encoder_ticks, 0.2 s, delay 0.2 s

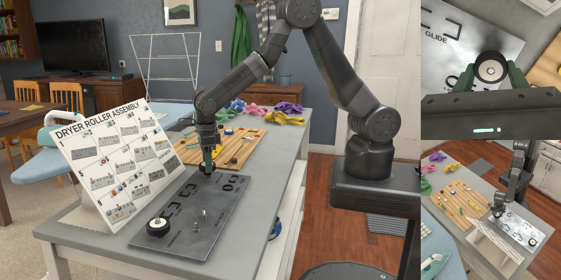R joints -29 45 80 0 55 -1, 562 199 56, 0 0 -100, 49 -87 0, 56. Torso joints 430. Base. Camera 181 1100 484, 36 -88 -33, -93 -36 -4
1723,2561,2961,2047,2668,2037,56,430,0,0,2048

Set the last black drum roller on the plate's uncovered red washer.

1723,2573,2964,2048,2653,2037,46,430,0,0,2048
